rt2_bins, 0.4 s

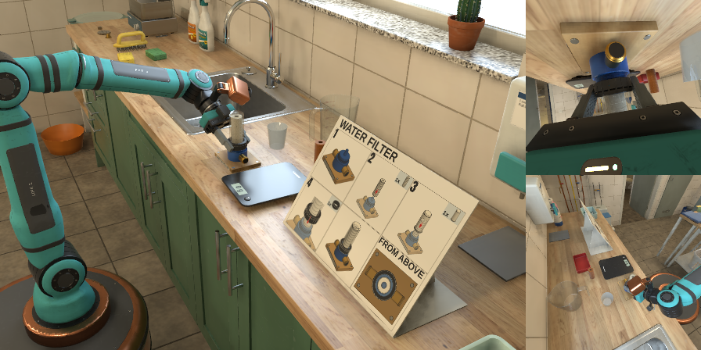R 608 -142 60, 20 -79 -57, 97 24 -1, 58. Base. Camera -83 -1381 771, 46 73 -50, 85 -53 0

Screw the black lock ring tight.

0 128 128 128 128 127 78 143 128 128 128
